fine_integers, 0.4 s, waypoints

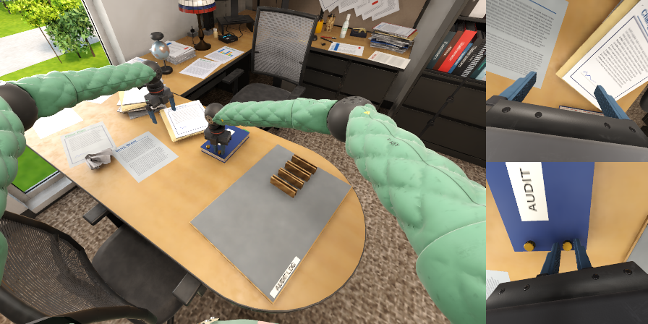R 860 138 50, 0 0 -100, -34 -94 0, 26. L 992 407 153, 0 0 -100, 85 -52 0, 110. Base. Head 2 48. Camera 147 7 783, 66 2 -75, 3 -100 0
85954,13832,5040,-30911,5469,-21,2577,99245,40707,15252,27391,15366,20,11000,0,0,0,315,8360

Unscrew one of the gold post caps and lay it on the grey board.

85919,13810,5020,-25709,18047,-18,2577,99257,40713,15252,27388,15363,19,11000,12,-1,0,315,8344
